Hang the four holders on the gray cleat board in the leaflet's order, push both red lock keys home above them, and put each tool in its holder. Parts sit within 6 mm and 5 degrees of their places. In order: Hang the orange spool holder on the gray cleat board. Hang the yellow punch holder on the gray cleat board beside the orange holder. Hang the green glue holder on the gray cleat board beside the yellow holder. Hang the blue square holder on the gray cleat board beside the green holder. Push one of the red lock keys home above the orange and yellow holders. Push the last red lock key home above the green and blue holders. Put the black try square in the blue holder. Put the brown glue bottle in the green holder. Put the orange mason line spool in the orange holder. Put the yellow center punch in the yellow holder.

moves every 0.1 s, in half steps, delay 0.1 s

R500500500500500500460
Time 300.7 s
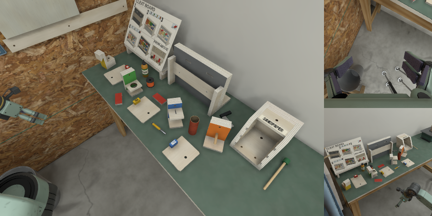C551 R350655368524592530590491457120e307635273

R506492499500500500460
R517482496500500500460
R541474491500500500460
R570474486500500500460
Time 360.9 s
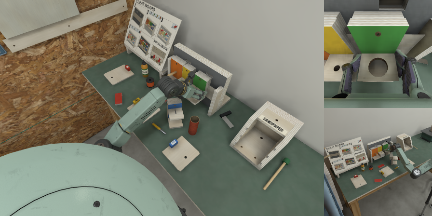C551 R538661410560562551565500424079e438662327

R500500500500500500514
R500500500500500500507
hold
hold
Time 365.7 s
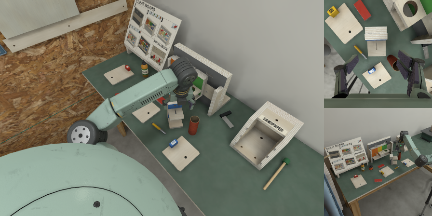C551 R512650375498598522599499512098e437618322

hold
hold
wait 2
R500514502
R500530504500498500500e495502495
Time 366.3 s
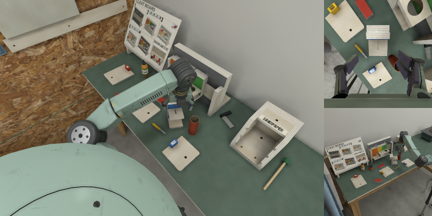C551 R511651375497598521599500513098e437618321

R499550508e493496491
R499558512e493506495
R497556512e492520501
R497550510
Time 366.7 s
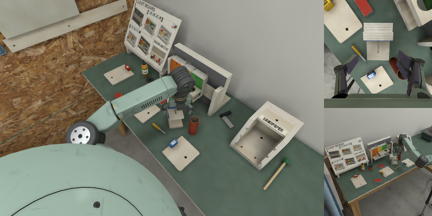C551 R511661377497598521599500514098e436619321

R499540508
R500530504
R500516504
R500506502
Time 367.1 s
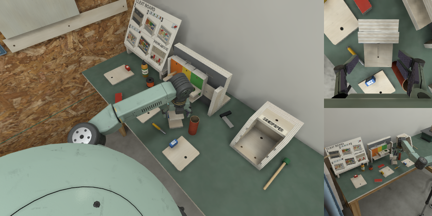C551 R510669378497598521599500513098e435623321

hold
R500500500500500500460
R500500500500500500460
R500500500500500500460
R500500500500500500462
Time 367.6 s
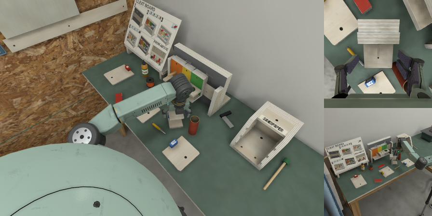C551 R510669379497598521599500513094e435623321

hold
hold
hold
hold
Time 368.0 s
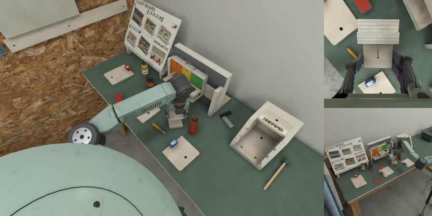C551 R510669379497598521599500513070e435623321

hold
hold
R500498500
R500490500
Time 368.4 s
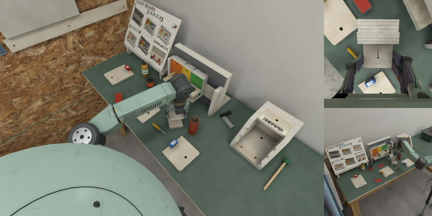C551 R510669379497598521599500513069e435623321

R500480500
R500468500
R500462500
R500466500
